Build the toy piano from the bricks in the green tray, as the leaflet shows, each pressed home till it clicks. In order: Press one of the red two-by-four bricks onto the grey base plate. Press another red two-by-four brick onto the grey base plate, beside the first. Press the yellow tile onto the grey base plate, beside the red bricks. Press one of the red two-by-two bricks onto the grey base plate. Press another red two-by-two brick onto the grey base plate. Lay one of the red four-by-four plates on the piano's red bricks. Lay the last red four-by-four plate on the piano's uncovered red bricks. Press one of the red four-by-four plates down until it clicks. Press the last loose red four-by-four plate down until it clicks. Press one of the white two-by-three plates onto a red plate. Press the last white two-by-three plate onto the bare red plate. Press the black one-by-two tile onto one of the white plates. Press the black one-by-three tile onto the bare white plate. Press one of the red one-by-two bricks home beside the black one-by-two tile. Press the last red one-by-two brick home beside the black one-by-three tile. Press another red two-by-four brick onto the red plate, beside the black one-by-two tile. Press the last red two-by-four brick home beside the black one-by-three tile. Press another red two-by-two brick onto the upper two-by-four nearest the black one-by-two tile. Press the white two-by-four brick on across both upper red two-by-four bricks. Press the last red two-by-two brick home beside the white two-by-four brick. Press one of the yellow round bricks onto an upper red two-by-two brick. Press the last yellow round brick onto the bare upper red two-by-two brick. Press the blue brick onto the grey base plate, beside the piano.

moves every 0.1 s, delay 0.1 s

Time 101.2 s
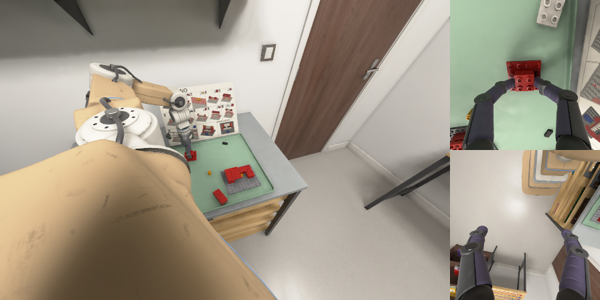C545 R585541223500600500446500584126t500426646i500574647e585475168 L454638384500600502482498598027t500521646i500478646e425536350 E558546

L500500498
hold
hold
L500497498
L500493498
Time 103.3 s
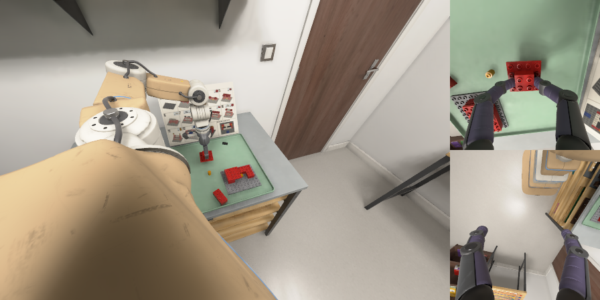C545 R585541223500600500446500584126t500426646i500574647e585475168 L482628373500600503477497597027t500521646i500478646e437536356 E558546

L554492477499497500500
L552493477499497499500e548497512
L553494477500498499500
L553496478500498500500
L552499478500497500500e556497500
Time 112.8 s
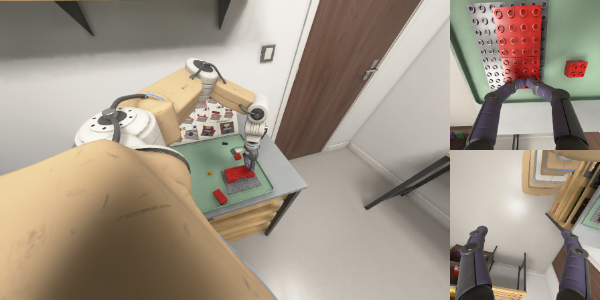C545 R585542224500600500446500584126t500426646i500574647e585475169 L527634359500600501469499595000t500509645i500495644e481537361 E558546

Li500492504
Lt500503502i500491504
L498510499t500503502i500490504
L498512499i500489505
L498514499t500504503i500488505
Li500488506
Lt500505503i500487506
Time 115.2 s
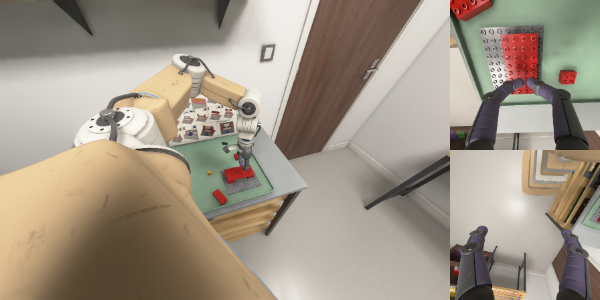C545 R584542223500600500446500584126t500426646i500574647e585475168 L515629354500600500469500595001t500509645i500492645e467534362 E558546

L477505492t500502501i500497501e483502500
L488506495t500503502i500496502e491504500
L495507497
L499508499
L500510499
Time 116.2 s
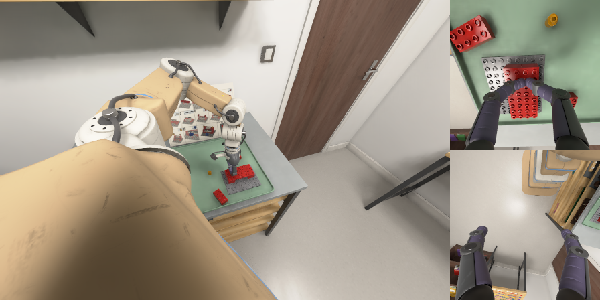C545 R585542224500600500446500584126t500426646i500574647e586475170 L508635353500600500469500595000t500508644i500494644e464537363 E558546

Lt500493497i500510496
L499510499t500493497
L499500499t500496499i500507499
L499488500t500502501i500499502
L499477500t500506502i500493503
L499474498t500506502i500492502
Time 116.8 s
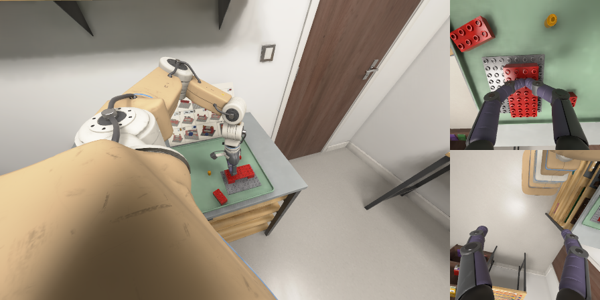C545 R585542223500600500446500584126t500426646i500574647e585475168 L507632352500600499469501595000t500508644i500494645e461535362 E558546

L499483497
L500492498
hold
hold
L499499499
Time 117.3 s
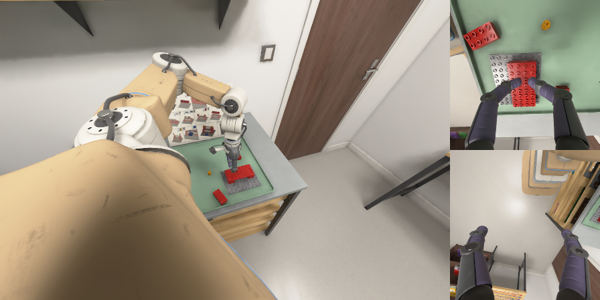C545 R585542223500600500446500584126t500426646i500574647e585475168 L507626352500600499469501595010t500513646i500487646e461533362 E558546

hold
Lt500504501i500497501
Lt500518505i500483505
Lt500539505i500461505
Lt500549501i500452501
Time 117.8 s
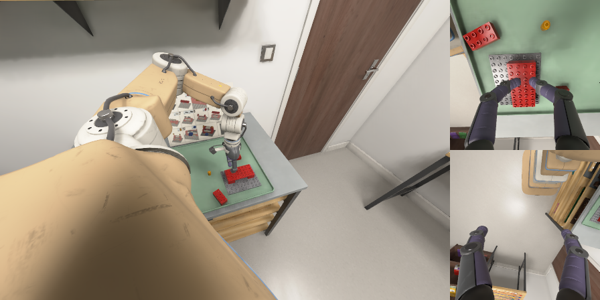C545 R585542223500600500446500584126t500426646i500574647e585475168 L507626352500600499469501595029t500523649i500478649e461533362 E558546

Lt500542496i500454496
Li500471494
Lt500513496
hold
hold
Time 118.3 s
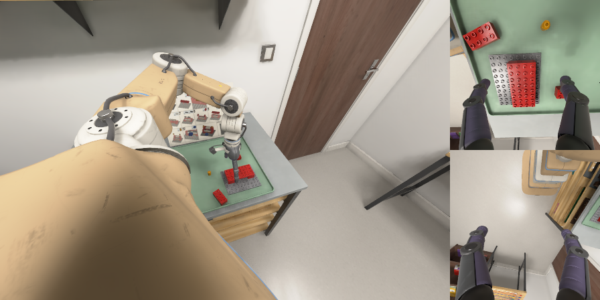C545 R585542223500600500446500584126t500426646i500574647e585475168 L507626352500600499469501595126t500573647i500427647e461533362 E558546

L498499499t500499500i500501500
L487499502500503500500t500487500i500512500
L473500505500507500500
L460501508500510500500t500489500i500511500
L452502511501512500500t500493499i500511499
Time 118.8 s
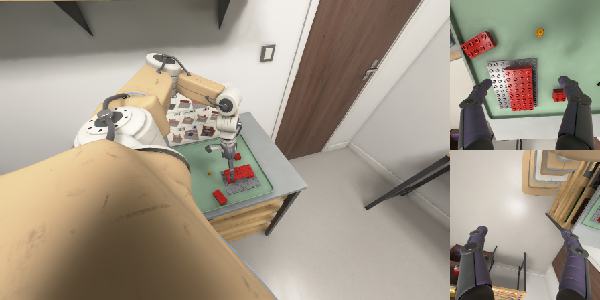C545 R584542223500600500446500584126t500426646i500574647e585475168 L499627354500600499476501597109t500563647i500437647e449534360 E558546

L448502512501513500500t500494500i500511500
L448502511500513500500t500495500i500512500
L448503511500513501500t500494500i500512499
L448504512501513501500t500493500i500512495
L449504512501513501500t500492500i500512490
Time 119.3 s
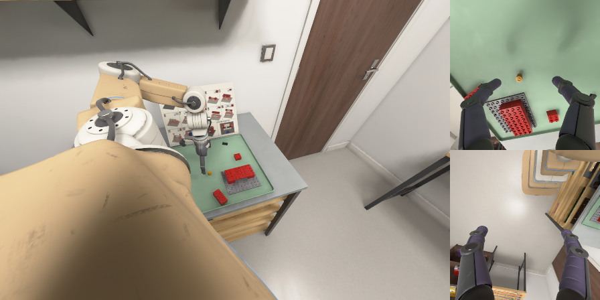C545 R585542223500600500446500584126t500426646i500574647e586475168 L471629360500600499500501600084t500554646i500453646e423536348 E558546

L449504511501513500500t500492500i500513485
L448504512500513500500t500492497i500511488
L447504512500514501500t500492494i500511493e477500475
L448504512501514501500t500492491i500510498
L448505511501513500500t500489488
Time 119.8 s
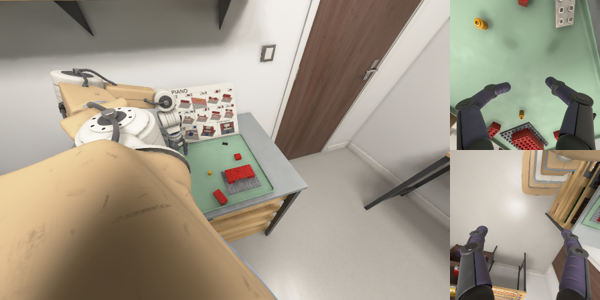C545 R585543223500600500446500584126t500426646i500574647e586475168 L443632367500600499524501597053t500541642i500472631e409536335 E558546

L448506511501513500500t500489489i500505500
L448506512501513500500t500491493i500505500
L449506512501513501500t500494497e497500497
L450506511501513501500t500495499
L459505509501514500500t500495500
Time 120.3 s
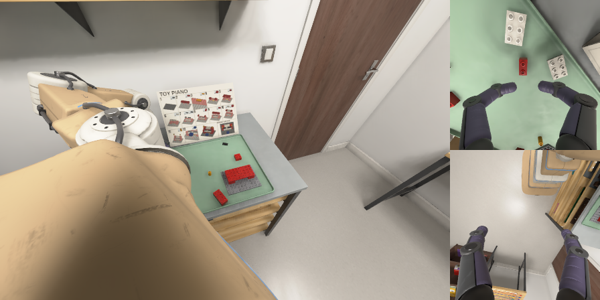C545 R585543223500600500446500584126t500426646i500574647e586475168 L415636374500600499547500588031t500528630i500480631e406535331 E558546

L470504506501513500500t500497500
L480504504501509501500t500496499i500504498
L487503502501506501500t500496500i500499500
L493501500t500498499i500504499
Lt500496498i500507497
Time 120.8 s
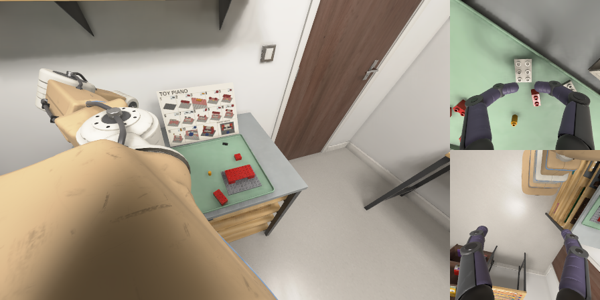C545 R585542223500600500446500584126t500426646i500574647e586475168 L402639377500600500562500579022t500521630i500482630e408535334 E558546

Lt500499500i500499500
Lt500499501i500497501
hold
L500499499
L500502499
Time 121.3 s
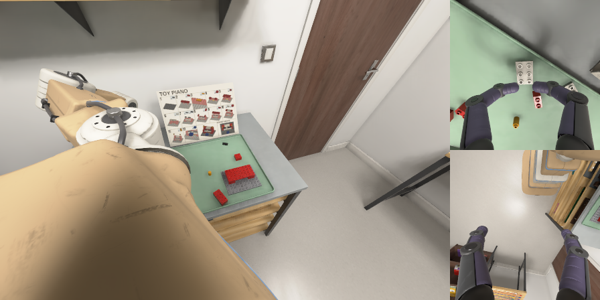C545 R585542223500600500446500584126t500426646i500574647e586475168 L402639377500600500562500579021t500520630i500482630e408535334 E558546

L499507498
L499509498
L499509498
L499507498500500500500
L500504498
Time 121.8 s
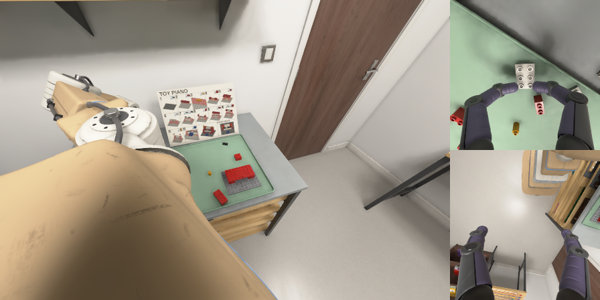C545 R585542223500600500446500584126t500426646i500574647e586475168 L402644377500600500562500579021t500520630i500482630e409537335 E558546

L500501499
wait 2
Lt500495500i500505500
hold
Lt500499500
L499499497i500502499
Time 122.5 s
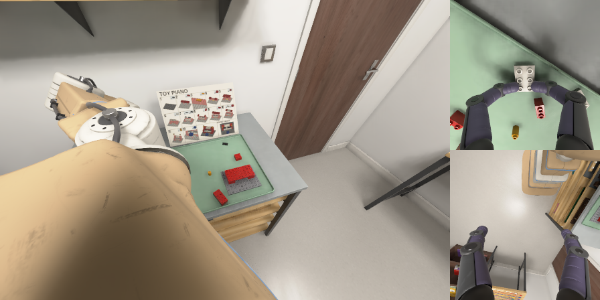C545 R585543223500600500446500584126t500426646i500574647e586475168 L402645377500600500562500579018t500518631i500483631e409538336 E558546

Lt500498498i500504498
Li500503498
hold
L500499498
L500498498
L500495498
L500490499
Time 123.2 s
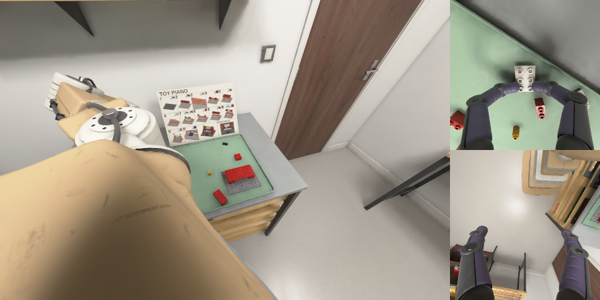C545 R585542223500600500446500584126t500426646i500574647e586475168 L402645377500600500562500579017t500518630i500484630e409537335 E558546

L500482499
L500478499
L500485499
L500493499
hold
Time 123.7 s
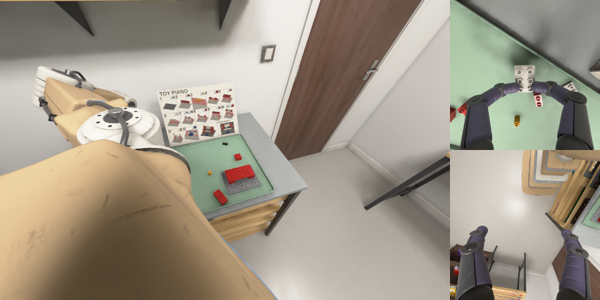C545 R585542223500600500446500584126t500426646i500574647e586475168 L402638377500600500562500579017t500518630i500484630e407533333 E558546

hold
L512495495500497500500e496502496
L526492491500494500500
L538492488500491500500
L547493486500489500500
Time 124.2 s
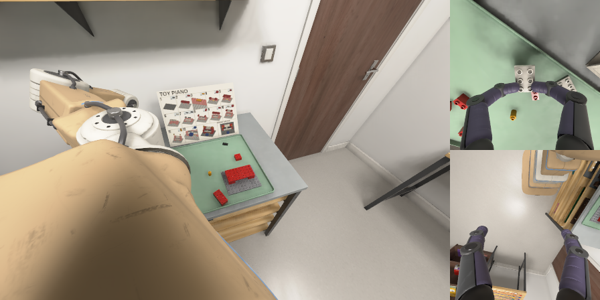C545 R585543223500600500446500584126t500426646i500574647e587476168 L409636375500600500557500582017t500518630i500484630e406534330 E558546

L551494486500488500500
L551495486500488499500
L550495485500488499500e507508510
L550495485500488500500e511509514
L550496485499488500500
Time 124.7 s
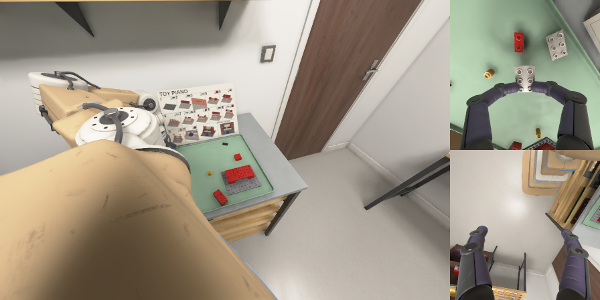C545 R585543223500600500446500584126t500426646i500574647e586475168 L437634368499600501537499593017t500518630i500484630e408536334 E558546

L550497485499488499500i500503499
L551497485500488499500
L550496485500488499500
L551497485499488499500
L550497485499488500500
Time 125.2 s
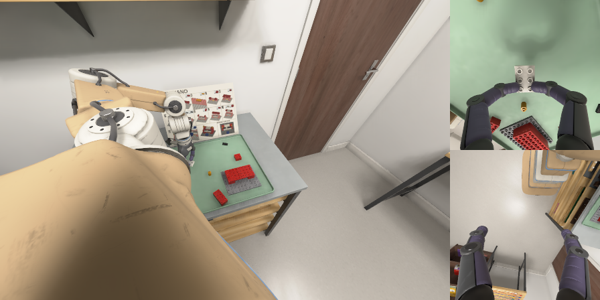C545 R585543223500600500446500584126t500426646i500574647e586475168 L467633360500600501514499599017t500518630i500484630e423537348 E558546

L550497485500488500500
L550498485500488499500
L550499485500488499500
L550499485500488500500e558498516
L551499485499488500500e559498511
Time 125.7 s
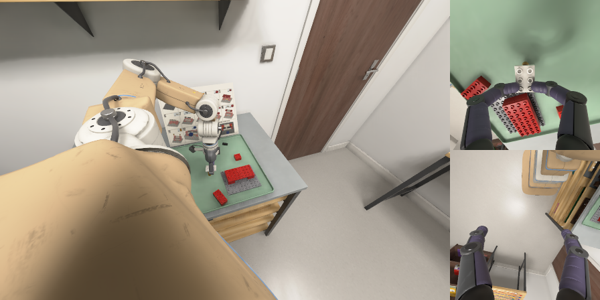C545 R585543223500600500446500584126t500426646i500574647e586475168 L492633353499600501494499600017t500518630i500484630e451536361 E558546

L548500486499488499500e553500505
L539502488500488499500e544502501
L528502490500489499500
L518502494500491499500
L509502496500494500500
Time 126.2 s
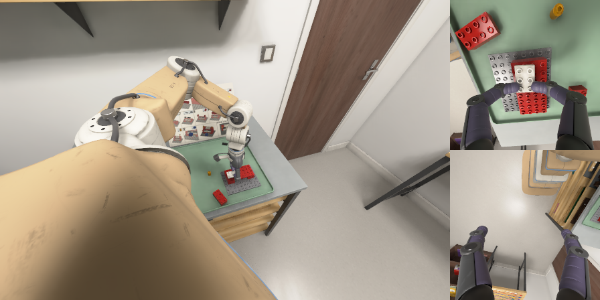C545 R584543223500600500446500584126t500426646i500574647e585475168 L513635348499600500471500596017t500518630i500484630e471536362 E558546

L504501498
hold
hold
hold
L499499500499500504500
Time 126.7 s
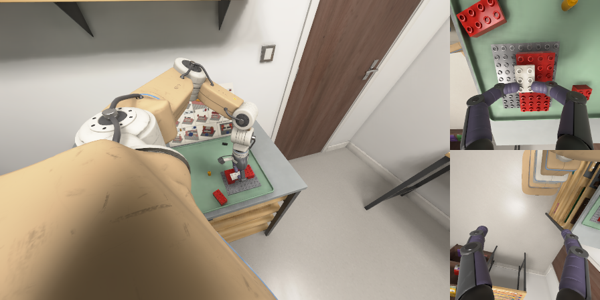C545 R585543223500600500446500584126t500426646i500574647e585475168 L515635348499600500469500595017t500518630i500484630e472537362 E558546

L499500501497500508500
L500500500498500506500
hold
L500500499
L499500499500500500500
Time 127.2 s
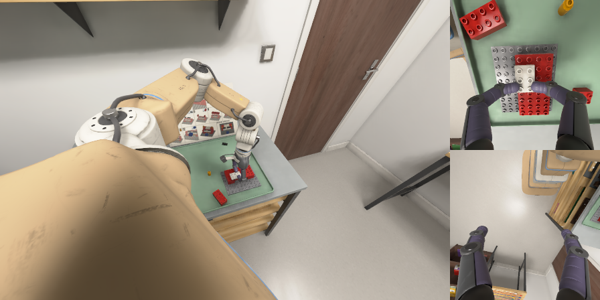C545 R584543223500600500446500584126t500426646i500574647e585475168 L514636348491600497469500595017t500518630i500484630e477537361 E558546

L499500499
L500500499
hold
hold
hold
